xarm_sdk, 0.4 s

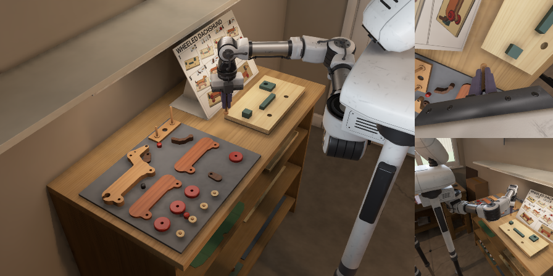R 699 -154 100, 0 -1 -100, -76 -65 0, 7. Base. Camera 88 900 956, 42 -64 -64, -84 -54 -1
arm.set_servo_cartesian([699.4, -154.1, 100.1, 180.0, -0.4, -49.4])
arm.set_gripper_position(55)
base.move(0.0, 0.0, 0.0)

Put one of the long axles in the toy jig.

arm.set_servo_cartesian([613.5, -234.6, 102.8, 180.0, 0.1, -59.1])
arm.set_gripper_position(2)
